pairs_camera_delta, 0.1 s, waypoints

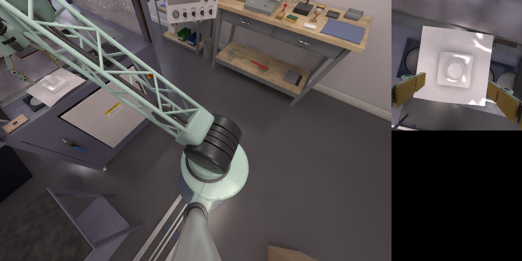R -900 -344 785, -11 39 91, 50 -78 39, 156. Base. Camera 1564, 0 -45 -89

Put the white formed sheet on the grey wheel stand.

position x=-16 y=+12 z=+42 rotation rx=+0.1 ry=+0.0 rz=+0.4 | base forward=+0 left=+0 turn_left=+0.0
